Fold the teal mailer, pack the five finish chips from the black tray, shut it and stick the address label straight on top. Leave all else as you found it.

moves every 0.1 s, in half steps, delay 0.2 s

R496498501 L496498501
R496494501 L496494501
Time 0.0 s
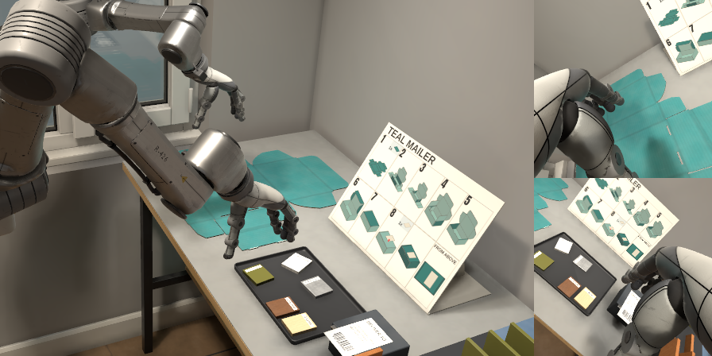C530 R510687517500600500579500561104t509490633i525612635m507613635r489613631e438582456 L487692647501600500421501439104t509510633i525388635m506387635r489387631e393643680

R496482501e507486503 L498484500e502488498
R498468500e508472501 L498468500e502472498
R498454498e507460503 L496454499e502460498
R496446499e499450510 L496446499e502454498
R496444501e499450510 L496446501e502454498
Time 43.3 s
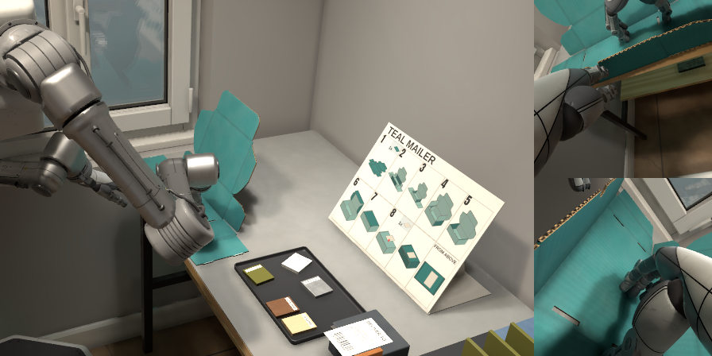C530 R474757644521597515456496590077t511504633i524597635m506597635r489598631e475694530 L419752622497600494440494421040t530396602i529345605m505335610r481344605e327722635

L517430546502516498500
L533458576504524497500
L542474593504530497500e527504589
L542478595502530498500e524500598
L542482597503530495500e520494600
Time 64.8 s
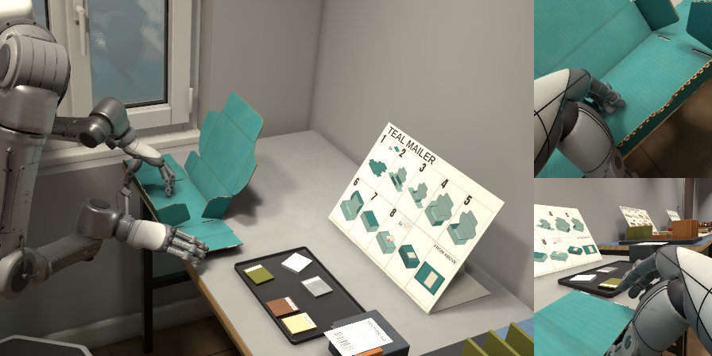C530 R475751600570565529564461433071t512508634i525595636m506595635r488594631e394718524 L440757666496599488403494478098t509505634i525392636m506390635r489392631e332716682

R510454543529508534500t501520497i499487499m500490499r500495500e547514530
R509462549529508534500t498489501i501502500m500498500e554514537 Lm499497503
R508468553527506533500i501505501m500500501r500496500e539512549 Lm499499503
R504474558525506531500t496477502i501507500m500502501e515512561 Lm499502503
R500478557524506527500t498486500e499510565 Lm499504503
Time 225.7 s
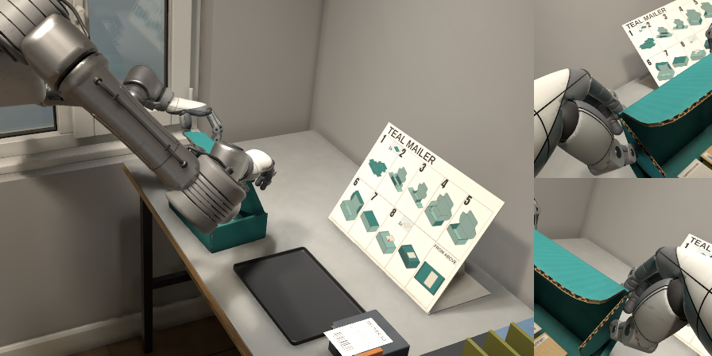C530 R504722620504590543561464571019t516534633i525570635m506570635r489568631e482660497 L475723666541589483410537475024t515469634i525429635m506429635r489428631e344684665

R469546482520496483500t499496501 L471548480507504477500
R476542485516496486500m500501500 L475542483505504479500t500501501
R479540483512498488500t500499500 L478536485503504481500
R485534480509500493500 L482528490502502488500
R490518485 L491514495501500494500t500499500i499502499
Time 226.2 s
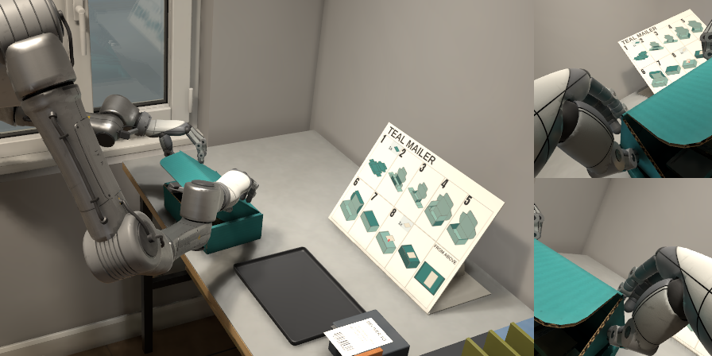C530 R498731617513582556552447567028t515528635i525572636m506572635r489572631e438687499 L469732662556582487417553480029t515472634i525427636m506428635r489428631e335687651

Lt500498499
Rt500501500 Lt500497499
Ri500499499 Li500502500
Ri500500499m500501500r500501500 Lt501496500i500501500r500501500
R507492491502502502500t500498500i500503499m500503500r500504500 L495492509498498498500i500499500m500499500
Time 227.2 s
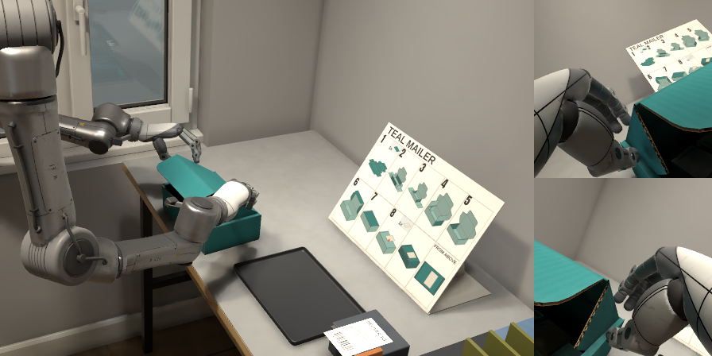C530 R502729610515578561555442560036t514525634i525577635m507576635r489577631e428690500 L466730668562577487422558475034t515474634i525424635m506424635r489424631e332686651

Rr500501500
hold
hold
hold
hold
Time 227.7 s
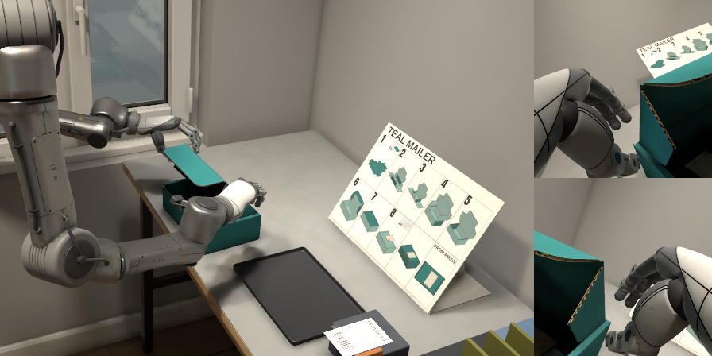C530 R503728609516577562557442558040t514523634i525579635m507579635r488579631e427690500 L466729670563577486423558474040t514478634i525421635m506421635r488421632e332685652

R499496496 L497498496
hold
R498498498
hold
L498498500
R495492495498502498500t500498500i500502500m500502500r500502500 L500500502496496503500t500501500i500499500m500499500r500499500
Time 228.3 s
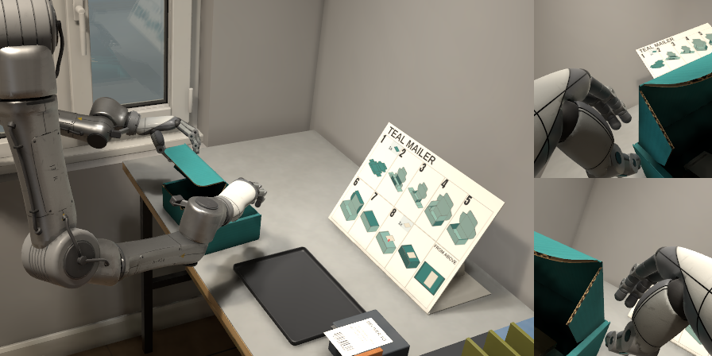C530 R503728609516577562557442558040t514523634i525579635m507579635r488579631e427690500 L465729669563577486423558474040t514478634i525421635m506421635r488421632e332686651

R482468486491506493500t499495500i500505500m500505500r500505500 L508502511486482514500
R468446474484510490500t500499500i500501500m500501500r500501500e640420379 L517504518475470524500t500500499
R460436459480512489500t500497500i500502500m500502500r500503500e654400387 L523504523468462531500t500501500i500499500m500499500r500499500
R457438454476514489500t500500499r500501500e605418430 L526506527464458533500
R449434479469514494500t499496500i500504500m500504500r500504500 L524506529463456536500t500502500i500498500m500498500r500498500e576518477
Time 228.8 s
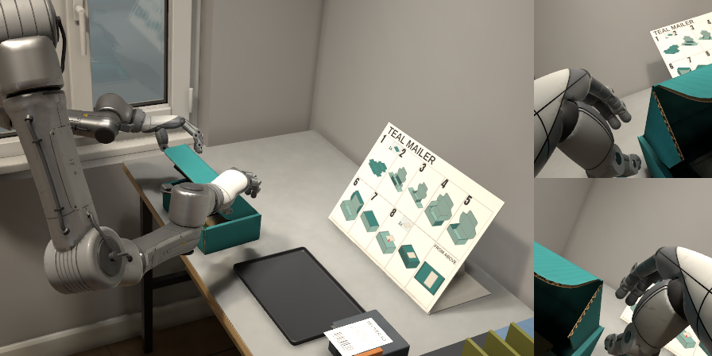C530 R497717603526582550557445561046t513520634i525582635m507582635r488583631e449677480 L469731674552584483423537447042t514478634i525420635m506420635r488419632e338689644

R440432507462512501500t499493500i500507500m500507500r500507500 L523506533463456536500t500501500m500499500r500499500e575508518
R442450549458508516500t498490500i500510500m500510500r500510500 L523508537463456536500t500502500i500498500m500498500r500498500e576502540
R448468586458502528500t499492500i500508500m500508500r500508500 L525510537463456536500t500501500r500499500e583498547
R451478610457498536500i500505500 L527512535463456536500t500502500i500498500m500498500r500498500e594496537
R451480612459498536500 L527510535465458537500t500501500i500499500m500499500r500499500e595488545
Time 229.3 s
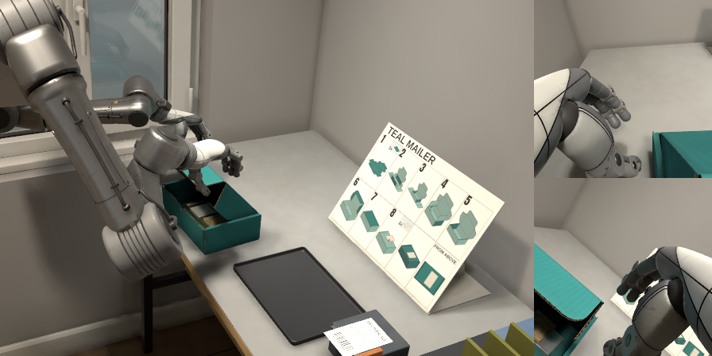C530 R484706611518597519567474570067t512510634i525592635m507593635r488593631e469669492 L474734682533589469447491416047t513481634i525418635m506418635r488417632e358691647

R453482608460498534500 L525510533463458538500t500502500i500498500m500498500r500498500e598482547
R455486597464500531500 L521508531465458535500r500498500e600476538
R469490565477500522500 L515502520475470524500e563474548
R486492526 L507498505492488511500t500501500e510472573
R496496501500500502500 L498496498e483468591
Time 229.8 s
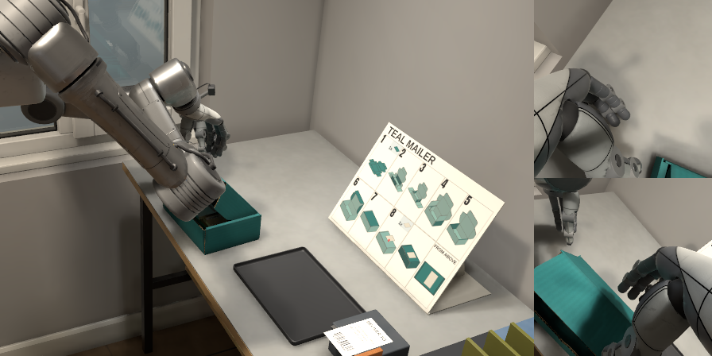C530 R474704632492599490568512572069t512508634i525593635m507593635r488594631e478667532 L479737688523585453482456412050t513482634i525416635m506416635r488415631e379687658

Le479460596
Le485452595
L500498500e493446592
Le500440587
Le506436584
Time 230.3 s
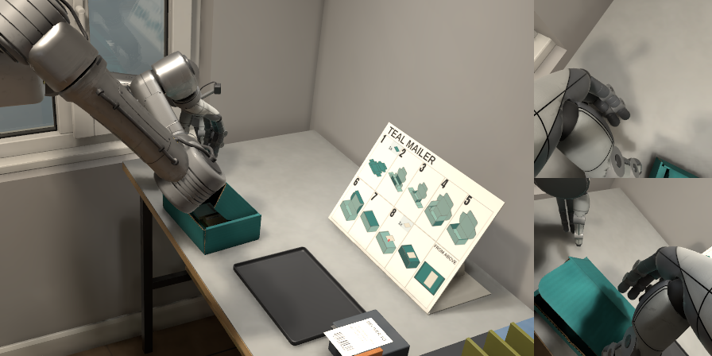C530 R473703633492599490568513572069t512508634i525593635m507593635r488594631e479667533 L479737688522586454484457411051t513483634i525416635m506416635r488415631e375676681

R499504504 L504502501491494505500t500501500i500499500m500499500r500499500e527444563
R497516521500500500500 L520512509478478517500
R499526533 L539522503475472522500
R499532536 L554532480484484514500i500499500
R500528528500500500500 L555536460e577506461
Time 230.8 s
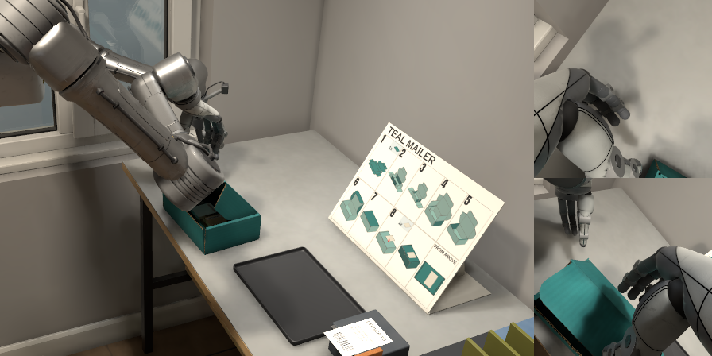C530 R473708638491599490568513572069t512508634i525593635m507593635r488594631e477667537 L484741689520581446501444417052t513484634i525415635m507415635r488414631e385666691

L547532445e561508459
R496500501 L538524438e549510459
L531518435
L525512448e532506471
L512506472e522492497
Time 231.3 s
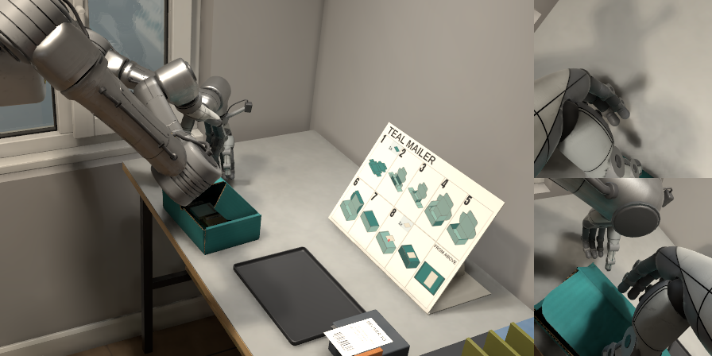C530 R473710641491599490568513572069t512508634i525593635m507593635r488594631e476667540 L496749674519581445502444417053t513484634i525414635m507415635r488414631e399669681

Le515480518
R500506498505500495500t500501500i500499500m500499500r500499500 L495498495e509480519
R499524496516500486500 L489502481e503490510
R499540492525500476500m500499500r500498500 L490502473e503496504
R494548487529500474500t500505500i500497500m500499500 L493500481e504498501
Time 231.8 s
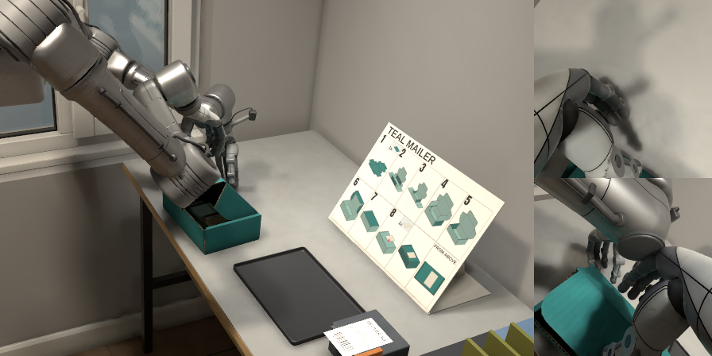C530 R474714641498600497568504573068t512509634i525593635m507593635r488593631e474669537 L496750670519581445502444417053t513484634i525414635m507415635r488414631e401666683

R490552485529500474500t501510499i500494500m500498499r500498500
R488554486527500476500t501517499i500491500m500496499 Lt500502500
R490550489523498480500t501512499i500494500r500495500 Lt499503500
R500546498t500500501i500501500m500498500r500498500
R507546503509500493500t499497500i500504500m500499501e486510498 Lt499504500
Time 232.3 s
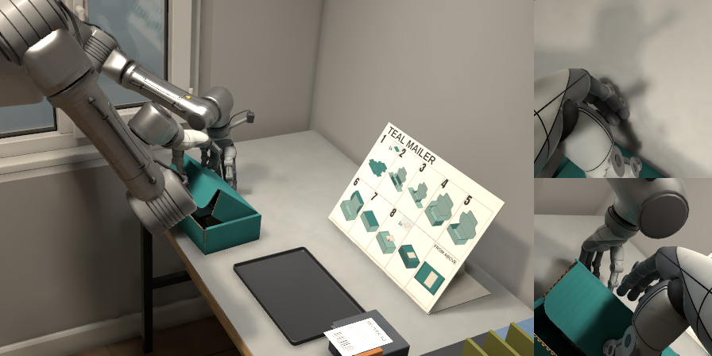C530 R472726639518597518566475571054t513516634i525585635m507589635r489589631e464678526 L495750669519581445502444417051t513482634i525414635m507415635r488414631e401666684

R502548498514502488500t499497500i500504500 L498500498500500500500
R493542491518500483500i500501500 Lt499505500
R491526491t500501500
Rt500506500i500496500m500498500r500496500
Rt501510500i500494500m500497499r500494500 Lt499505500
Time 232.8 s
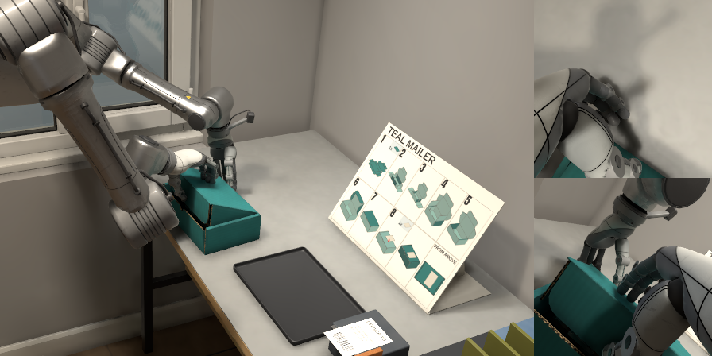C530 R472735639526593527563463568065t512508634i525590635m506589636r489589631e458682523 L495750669520581445502444417052t513483634i525414635m507415635r488414631e401666684

Rt501510500
R499502496t500506500i500497500m500498500r500499500 Lt499505501
R495502493496500503500t500499500i500501500m500500501r500503500
R493504491493500505500r500504500
R491506491491500509500t500498500m500499500r500504500
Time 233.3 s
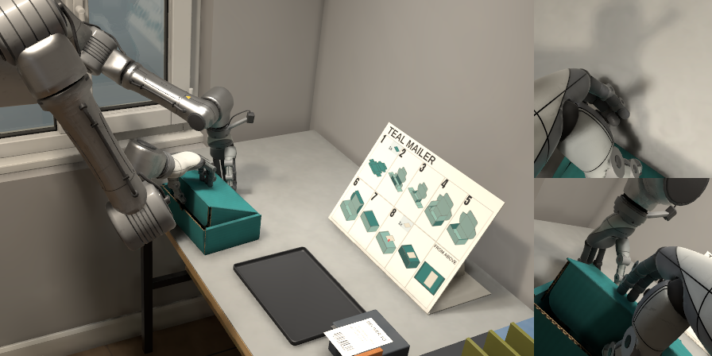C530 R472735639526593527563463568065t512509634i525590635m506590636r489585631e457682522 L495750669519581445502444417053t513484634i525414635m507415635r488414631e401666684

R491506491484500514500i500499500m500499500 L499498496
R493506493471498526500t500501500i500499500m500499500r500502500e530482526
R495504497461498536500t500497500i500503500m500502500r500505500e545470546 Lt500500499
R500510500455500541500t499494500i500508500m500506499r500510500 Lt500498499
R500512502461500536500t499493500i500509500m500508499r500511500
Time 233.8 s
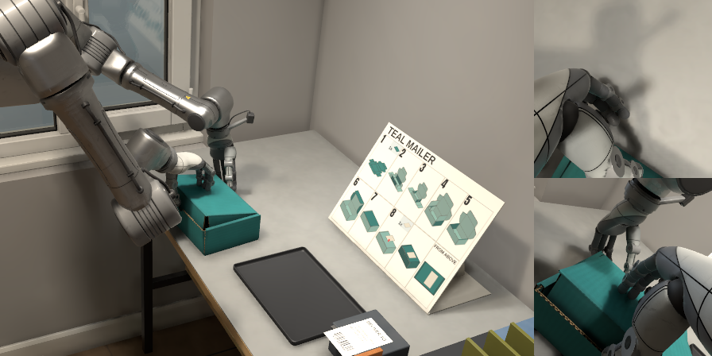C530 R470737637508599508568488573071t511507634i525592635m506595636r488590631e462679527 L495750669519581445502444417056t512487635i525414635m507415635r488414631e401666684

R498506502477500522500t499497500m500507499r500508500 Lt500498500
R500494500493500505500t500501500i500499500m500501501r500499500 L499494506
R504484501505500495500t500507500i501496500m500497500 L502488526t500499500
R511470505512500488500t501513500i500492500m500494500r500493500 L497480549
R516458496516502484500t501518500i499490501m500493500r500495500e511496476 L481476565
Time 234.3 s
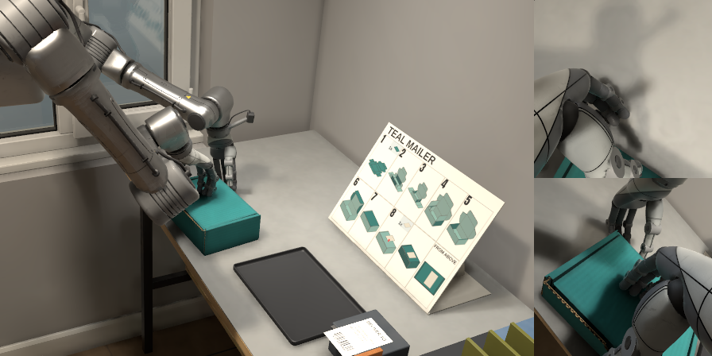C530 R470737637493599492568510573079t511503634i525598635m506599635r488598631e467676534 L496749671519581445502444417054t513485634i525414635m507415635r488414631e401665685

R525450474518506481500t500499500i500499500m500499501r500500499 L467466569
R538438442519510479500t500497500i500499500m500498501r500499500 L465444564
R548432414519514479500t500498500i501498500m500495500r500495500 L471420553e469460555
R553430402519516477500i500496500m500495500r500495500 L480402545e475452554
R555430401519518477500t501504500i500496500m500495500r500495500 L486394540e481450549
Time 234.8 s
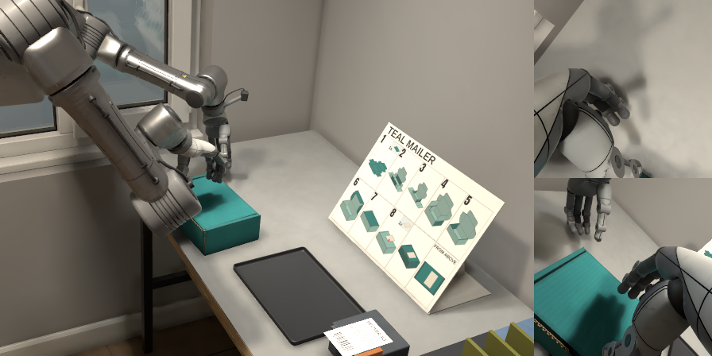C530 R478723628510599507572488568066t512510634i525591636m506593636r489593631e469675519 L489738688520581445502444417053t513484634i525414635m507415635r488414631e393658696

R555430403519518477500t500503500m500499500 L486392540e482448547
R555430405519518477500t500499500m500499500r500499500 L486408532
R553432406519516475500t500502500i500498500m500497500r500498500e494472404 L490448518
R545442419517514479500t500505500i500497500m500498500e495472420 L496482503
R526468454510508488500t500501500i500499500m500499500r500499500
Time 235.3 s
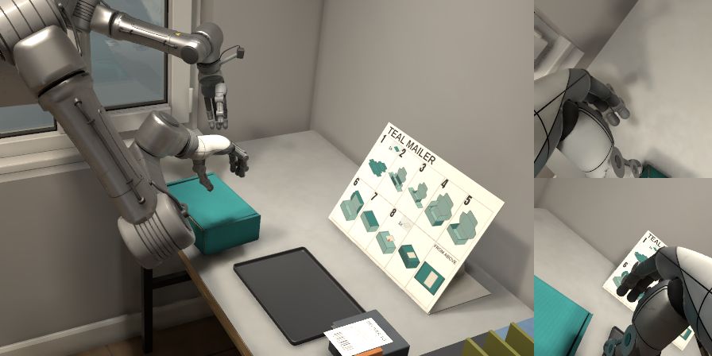C530 R495703602534591522576460551057t513514634i525586636m506587636r489588631e468671492 L485715698520581445502444417053t513484634i525414635m507415635r488414631e387647707

R510490482503504495500t500501500m500499500
Rt500499500r500499500
R498498500
B500497500
B500487500
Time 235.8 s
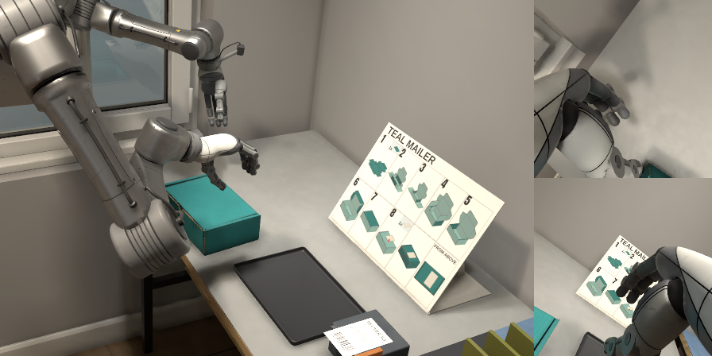C530 R497701598537590523576456548054t513516634i525586636m506586636r489586631e467669486 L486715698519581445502444417053t513484634i525414635m507415635r488414631e387647707

B500471500
B500457500
B500449500
B500450500
L498498500 B500458500
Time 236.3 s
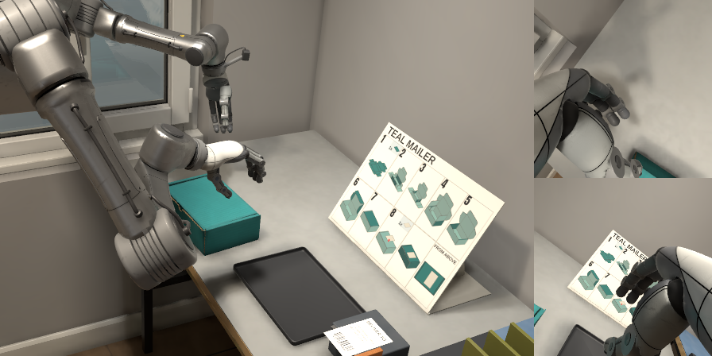C530 R504700583538590523576456548054t513516634i525586636m506586636r489586631e474668471 L493715683519581445502444417053t513484634i525414635m507415635r488414631e394647692

B500472500
hold
hold
hold
hold
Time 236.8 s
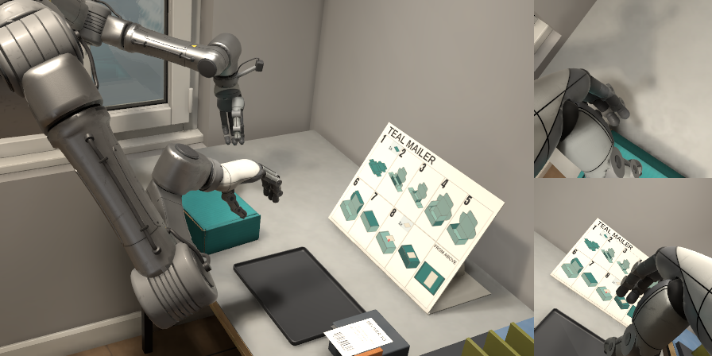C530 R509700573538590523576456548054t513516634i525586636m506586636r489586631e479669461 L498715672519581445502444417053t513484634i525414635m507415635r488414631e399647681

hold
hold
hold
hold
hold
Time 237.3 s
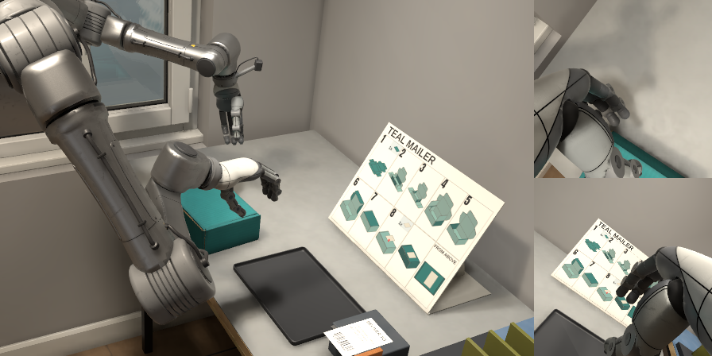C530 R509700572538590523576456548054t513516634i525586636m506586636r489586631e479669460 L498715671519581445502444417053t513484634i525414635m507415635r488414631e399647681

hold
hold
R499504496 L499502496
R500516498e502516502 L499514496e506518497
R498530498e502534502 L498530498e504534499
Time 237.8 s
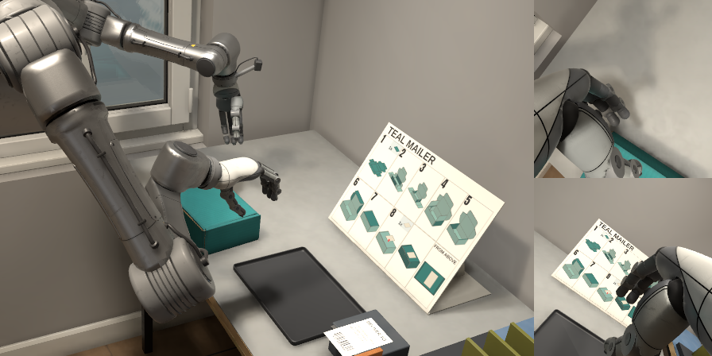C530 R509701572538590523576456548054t513516634i525586636m506586636r489586631e479669460 L498716672519581445502444417053t513484634i525414635m507415635r488414631e399647681

R498542498e502544502 L498544500e504546499
R498552498e498546500 L500552500e505548495
R498552498e498546502 L500550498e505548495
R498544498e500544502 L497542496e504546497
R498542498e502544502 L498540498e504544497
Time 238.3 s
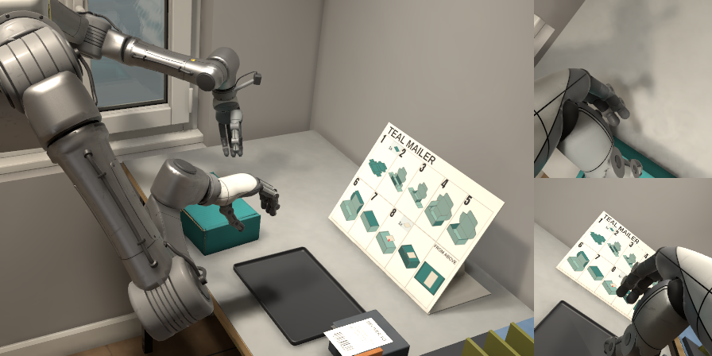C530 R509714572538590523576456548054t513516634i525586636m506586636r489586631e478679460 L498728672519581445502444417053t513484634i525414635m507415635r488414631e399658681

R500540498e502542502 L498540498e504544499
R500540500e502542502 L500542498e506544499
R500542500e502542502 L500542498e504544497
R498540498e502542502 L498540498e504542499
R498536498e502542502 L498534498e504540499
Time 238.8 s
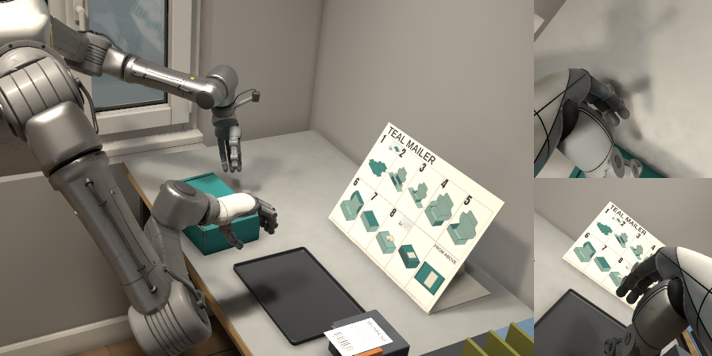C530 R509724573538590523576456548054t513516634i525586636m506586636r489586631e478691460 L498739672519581445502444417053t513484634i525414635m507415635r488414631e399670681

R498528498e506538501 L498526498e504538501
R498514498e506524501 L500514500e504524501
hold
hold
hold
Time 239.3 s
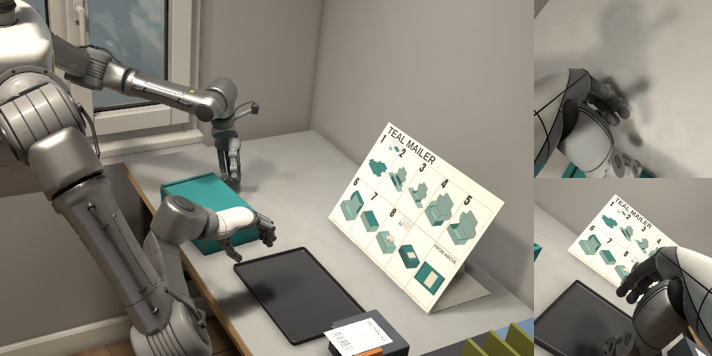C530 R509730573538590524576456548054t513516634i525586636m506586636r489586631e479699460 L498745672520581445502444417053t513484634i525414635m507415635r488414631e399677681

hold
R516502453505502493500m500499500 L486494518
R531502409508504485500t500501500i500499500r500499500e479462408 L477488538
R538500383510504482500e474446391 L472484546
R538500383512502482500m500499500e473442399 L472484546
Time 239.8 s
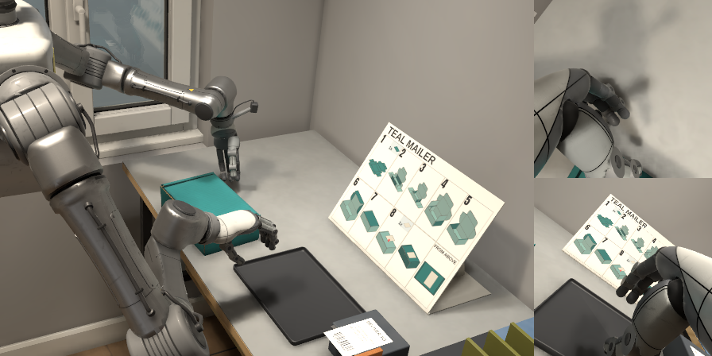C530 R513730564542587525574451545053t513516634i525586636m506585636r489586631e477695451 L496744676519581445502444417053t513484634i525414635m507415635r488414631e397675683

R538502385512502482500i500499500e470442405 L473488548
R539500389509504480500r500499500e470442417 L473488550
R541500389509504480500t500501500e471440427 L473486550
R541500389512504482500i500499500m500499500e477438437 L475486548
R540500387512504482500t500501500e482438446 L484492527
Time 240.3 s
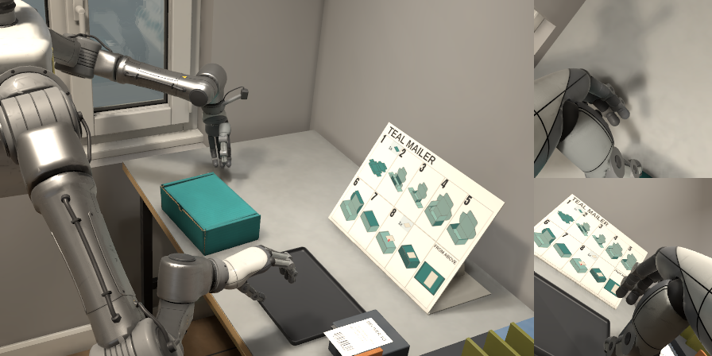C530 R524730532558575532565434538051t513517634i525584636m506584636r489585631e469679427 L488740690519581445502444417053t513484634i525414635m507415635r488414631e391670687

R540498385510504482500t500501500i500499500m500499500r500499500e488440455 L493496509
R540498385510504482500e491444463
R538500396510504482500e494458475
R523500434
R507498477501502496500
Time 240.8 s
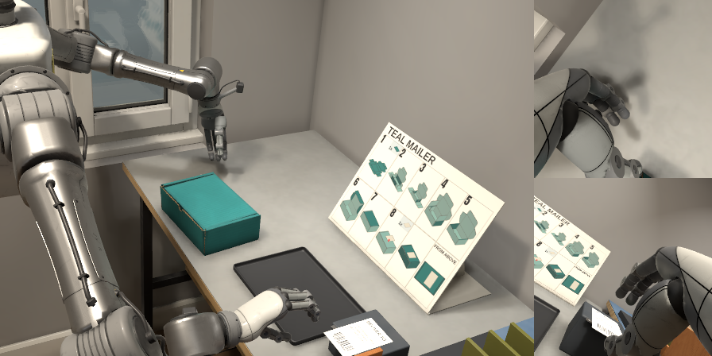C530 R534729506569563536556422530049t513518634i525583636m506583636r489584631e465664416 L487739692519581445502444417053t513484634i525414635m507415635r488414631e389669688

hold
hold
hold
hold
R511532505505500491500t500501500i500499500m500499500r500498500
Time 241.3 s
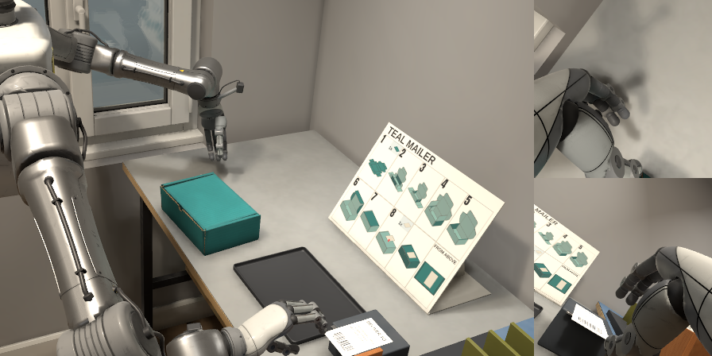C530 R535729503570562536555421529049t513518634i525583636m506583636r489584631e465663415 L487740692519581445502444417053t513484634i525414635m507415635r488414631e389669688

R522562513510500482500t500506499i500496499m500498499r500497500
R531568520510500482500t500501500i500498500m500498500r500499500
R536552523506500487500t501503500i500496500m500496500r500497500
R538528523503500493500t500504500i500498500m500499500
R539510521t500501500i500499500m500499500r500499500 L496498501
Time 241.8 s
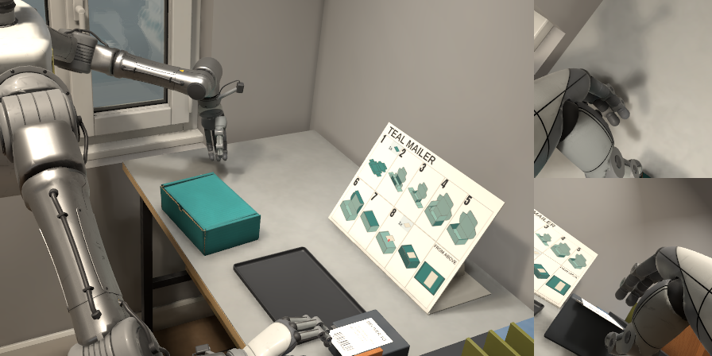C530 R543742508577550540544413523043t514521634i525580635m506580635r489581631e467678425 L487740692519581445502444417053t513484634i525414635m507415635r488414631e389669688

R541500520t500502500i500498500m500497500r500498500
R539498521500502500500t500503500i500497500m500498500r500495500
R529500516t500501500i500499500m500499500r500499500
R518500510t500503500i500497500m500497500r500497500
Rt501504500i500495500m500495500r500496500
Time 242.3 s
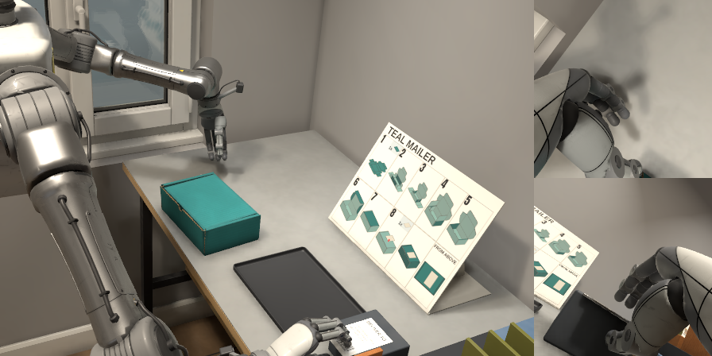C530 R552743512577550539544413523036t514525634i525577635m506578635r489576631e472682432 L487740693519581445502444417053t513484634i525414635m507415635r488414631e389669688

R500498500
Ri500498500m500499500r500495500
Rt501509498i500495499m500498499r500495500
Rt500501500i500497500m500497500r500498500
Rt500503500i500496500m500496500r500498500
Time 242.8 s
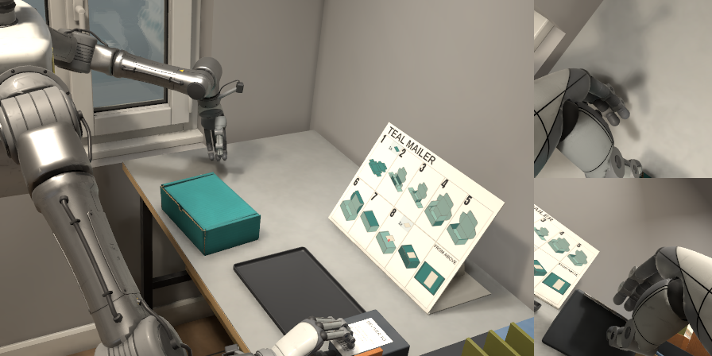C530 R553743513577550539544413523023t516532633i525570635m506573635r489570631e472683432 L487740693519581445502444417053t513484634i525414635m507415635r488414631e389669688

Rm500496500r500499500
Rt500502500m501500500
Rt501511497i499494498m500498499
Rt500501500i501500500m500498500
Rt500503500i500498500m500499500
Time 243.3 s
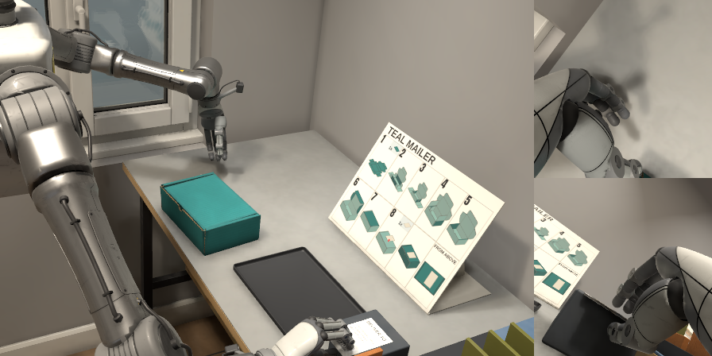C530 R553743513577550539544413523014t517537633i524565634m506569635r489569631e472683432 L487740693519581445502444417053t513484634i525414635m507415635r488414631e389669688

Rt499494502i501503501m500501501
Rt499499500i500501500m500501500r500498500
Rt500506498i500497499m500497499r500495500
Rt500502500i500497500m500497500r500497500
Rt500501501m500496501r500497500
Rt500499502i500499501m500497501
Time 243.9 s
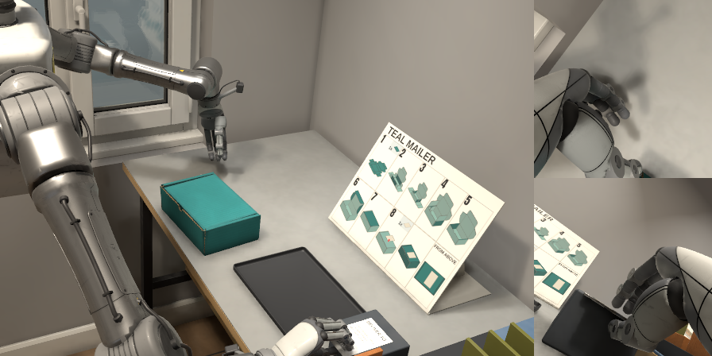C530 R553743513577550539544413523011t517539633i525564634m506567634r489565631e472683432 L487740693519581445502444417053t513484634i525414635m507415635r488414631e389669688

Rt500504499i499498499m500499499
Rt500500501i500500501m500498500
Rt500500501i500500501m500499500
Rt500499501i501501501r500498500
Rt501504500i500496500m500497500r500495500
Rt501507499i500493499m500495500r500495500
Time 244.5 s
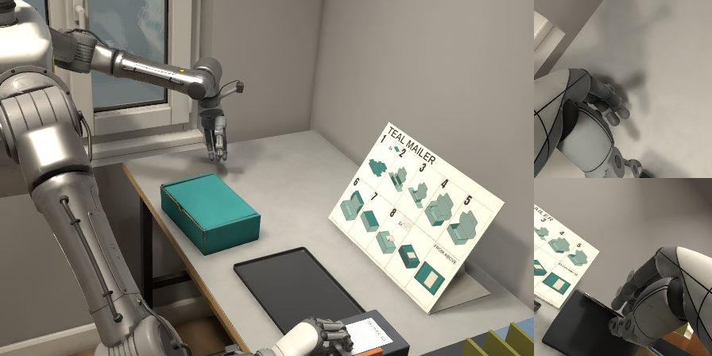C530 R553743513577550539544413523010t516538635i525564636m506563635r489563631e472683432 L487740693519581445502444417053t513484634i525414635m507415635r488414631e389669688

Rm500495500r500495500
Ri500497499m500499500r500495500
Rt501507497i499494497m500498498
Rt501508497m500497498r500498499
Rt501510497i498492498m500496498r500497499
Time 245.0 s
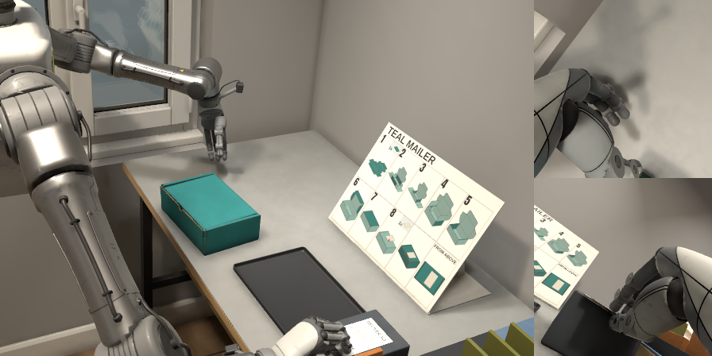C530 R553742513577550539544413523001t517543634i525560635m506561635r489558632e472682432 L487740693519581445502444417053t513484634i525414635m507415635r488414631e389669688

R498498498t501510497r500496498
R498490498t501511497i498492498m500495499r500497499
R498478498t501512496i499492497r500496498
R496470499t501513495i499491496r500497499
R493464497t501514495i499491497m499496498
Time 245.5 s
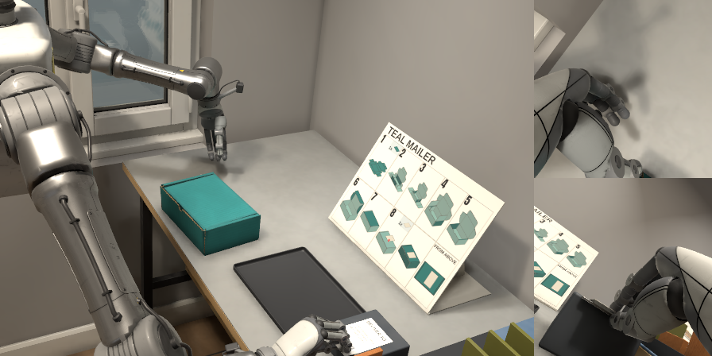C530 R553740513577550539544413523000t518545634i525558636m507559635r489557632e472681431 L487740693519581445502444417053t513484634i525414635m507415635r488414631e389669688

R487460494t501515494i498491496
R483456492t501515494i498491496m499495497r500498499
R478454489t501516494i498490496
R474452486t501517493i498489496m500494497e496462472
R467452482t501518492
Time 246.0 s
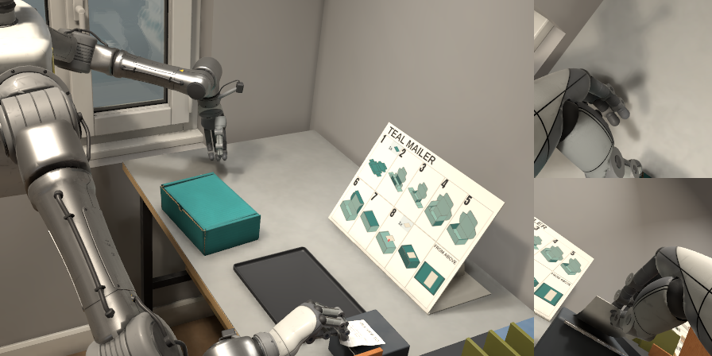C530 R550730511577550539545414523000t518546633i525558635m506559635r489553630e470675425 L487739693519581445502444417053t513484634i525414635m507415635r488414631e389669688

R465454481t501518493i497488495
R476472485t500518493
Rt500517493
R498498500t500517493
Rt500517492
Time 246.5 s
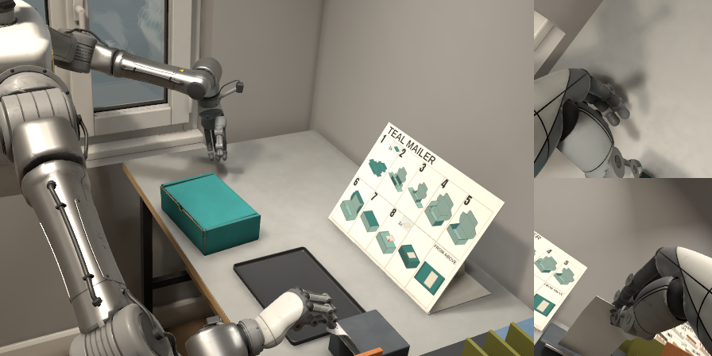C530 R544722508577550539545414523000t518547634i525558636m506559635r489553630e468667419 L487739692519581445502444417053t513484634i525414635m507415635r488414631e389669688

R494496503t500517492
R480484517t500517493
R465472537500498500500t500517493
R457478567t500517493
R456490589500498500500t500518493
